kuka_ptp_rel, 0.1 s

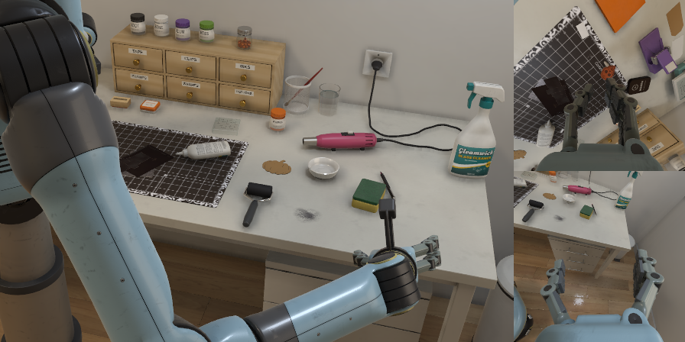R joints 5 32 88 82 -50 101, 546 -312 227, 67 58 -46, 73 -62 29, 104. L joints -23 65 100 48 -76 19, 279 585 150, -5 24 -97, -10 97 24, 22. Torso joints 580. Camera -101 -858 906, 46 70 -55, 85 -52 4

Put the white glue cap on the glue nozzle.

L: PTP_REL {A1 0.87, A2 -0.35, A3 -2.94, A4 2.22, A5 0.52, A6 5.89}
